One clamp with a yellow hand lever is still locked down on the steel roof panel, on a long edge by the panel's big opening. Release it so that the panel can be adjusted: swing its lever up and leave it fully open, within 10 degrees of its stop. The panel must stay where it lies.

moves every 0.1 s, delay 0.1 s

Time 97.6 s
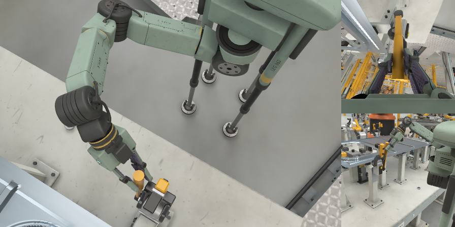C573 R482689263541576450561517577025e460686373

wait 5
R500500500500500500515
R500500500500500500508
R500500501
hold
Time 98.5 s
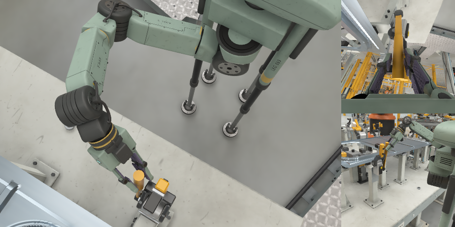C573 R482689263541576450561517577034e460686372

hold
R497498502
R493495506499501500540
R487492511499501500540
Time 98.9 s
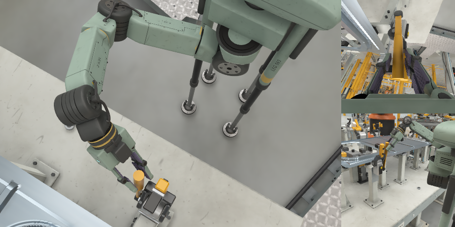C573 R481689263541576450561518577034e460686373

R483489517500500500540
R477485522500500500540
R472482527500500500535
R472482527
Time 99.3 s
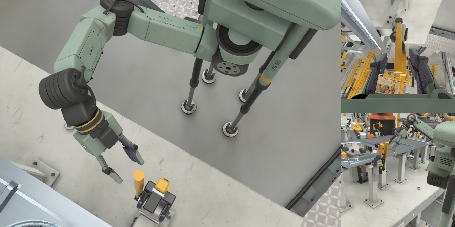C573 R473683271541576449562518577057e461685377

R476484524
R481488518
R486490513
R491494508
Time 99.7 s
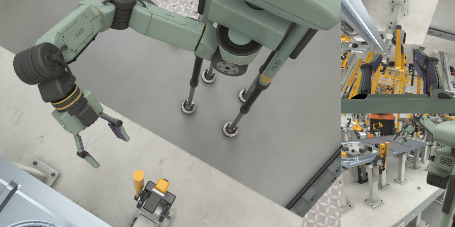C573 R463677280541575449561518577080e462683381

hold
hold
hold
hold
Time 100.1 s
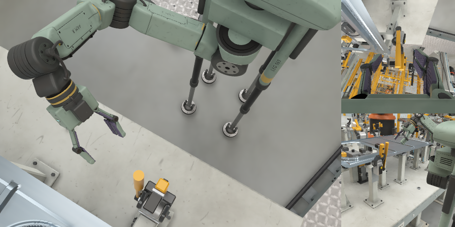C573 R462676282541576449561518577080e463683381

hold
hold
hold
hold
